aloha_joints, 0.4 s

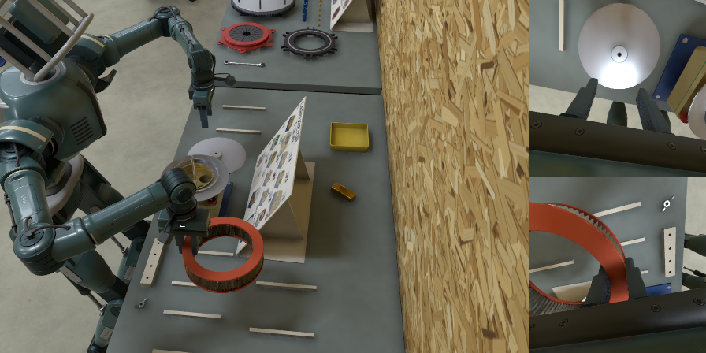R joints 92 62 -82 97 -87 100 -55, 465 -339 1017, -1 0 -100, -100 0 1, 21. L joints 94 55 -89 117 94 -92 62, 403 216 982, 0 0 -100, 0 -100 0, 55. Torso joints 389. Base. Camera 743 -1135 2019, -8 72 -68, 99 10 -1
[1.636, 0.958, -1.561, 2.037, 1.633, -1.608, 1.082, 0.50, 1.608, 1.081, -1.429, 1.690, -1.525, 1.745, -0.954, 0.19, 0.389, 0.000, 0.000, 0.000]

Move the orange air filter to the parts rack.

[1.636, 0.959, -1.561, 2.038, 1.634, -1.608, 1.082, 0.50, 1.542, 0.931, -1.455, 1.393, -1.604, 1.655, -1.109, 0.15, 0.389, 0.000, 0.000, 0.000]
